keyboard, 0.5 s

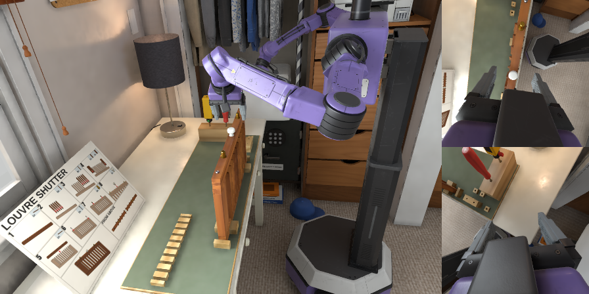R 108 544 1508, -50 81 -32, -43 9 90, 94. L -4 408 901, 9 90 42, 98 0 -20, 78. Base. Camera 746, -4 50 86, 100 9 0

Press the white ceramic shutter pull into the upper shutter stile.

L> r34 z16
